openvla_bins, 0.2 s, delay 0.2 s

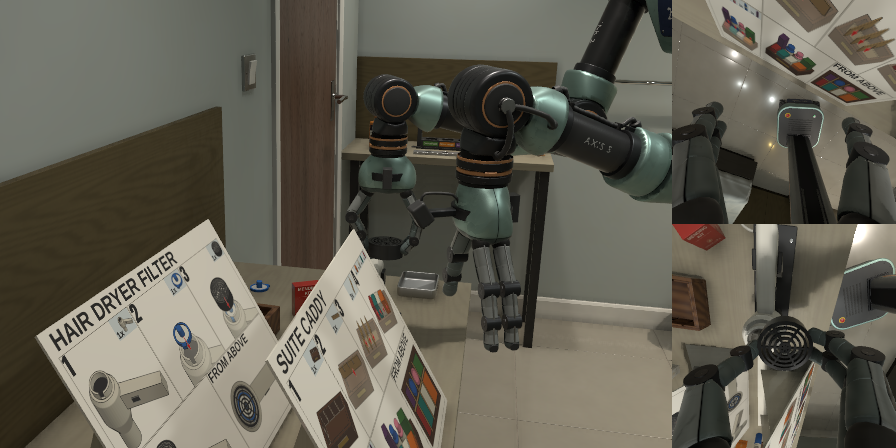R 80 31 1198, -1 96 29, 100 3 -6, 48, tips 0 -33 145, 12 33 146, -12 32 146. L 156 96 830, -1 96 29, -22 -29 93, 126, tips 0 75 145, 12 -74 147, -12 -74 147. Base. Camera 581, 2 -96 -29

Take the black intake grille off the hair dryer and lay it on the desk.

151 150 142 128 130 129 66 128 128 128 128 128 128 128 128 128 128 128 128 128 128 128 255 128 128 128 128 128 128 128 128 128 128 128 128
